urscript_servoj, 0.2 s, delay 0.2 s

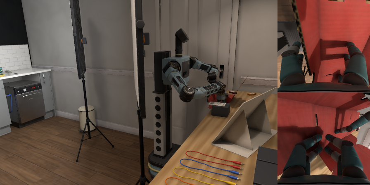R joints 49 35 -66 105 80 -59 -34, 427 31 847, 0 67 -74, 1 74 67, 8, tips 19 -12 131, 19 12 132, -19 9 130, -19 -11 131. L joints 59 51 -83 134 -125 89 80, 351 133 822, 18 -1 -98, 98 -2 18, 112, tips 19 66 131, 19 -66 131, -19 -66 131, -19 66 131. Torso joints 655. Base. Camera 742 -1769 1392, -52 82 -25, 85 53 -4
servoj([0.8577, 0.6071, -1.1542, 1.8267, 1.3931, -1.0368, -0.5848]) # right
rq_move(237) # right
set_thumb([0.019, -0.012, 0.131]) # right
set_index([0.019, 0.012, 0.132]) # right
set_middle([-0.019, 0.009, 0.130]) # right
set_ring([-0.019, -0.011, 0.131]) # right
servoj([1.0380, 0.8913, -1.4480, 2.3310, -2.1901, 1.5494, 1.3922]) # left
rq_move(0) # left
set_thumb([0.019, 0.066, 0.131]) # left
set_index([0.019, -0.066, 0.131]) # left
set_middle([-0.019, -0.066, 0.131]) # left
set_ring([-0.019, 0.066, 0.131]) # left
set_torso([0.655])
set_base([0.000, 0.000, 0.0000])

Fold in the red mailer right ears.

servoj([0.8672, 0.5706, -1.1612, 1.8046, 1.3776, -1.0387, -0.5692]) # right
rq_move(239) # right
set_thumb([0.019, -0.011, 0.131]) # right
set_index([0.019, 0.012, 0.131]) # right
set_middle([-0.019, 0.013, 0.131]) # right
set_ring([-0.019, -0.011, 0.132]) # right
servoj([1.0339, 0.8824, -1.4473, 2.2932, -2.1516, 1.5411, 1.3640]) # left
rq_move(25) # left
set_thumb([0.018, 0.062, 0.133]) # left
set_ring([-0.019, 0.058, 0.133]) # left
